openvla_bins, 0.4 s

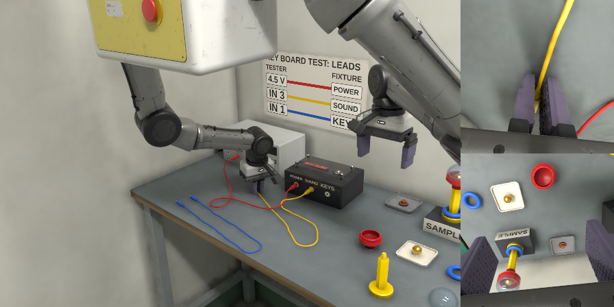R 350 4 971, 7 92 39, -69 -24 68, 94. L 82 111 1369, 0 85 53, -92 21 -33, 10. Camera 655, -7 -92 -39

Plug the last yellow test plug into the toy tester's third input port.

128 128 128 128 128 128 255 127 114 123 129 135 131 0
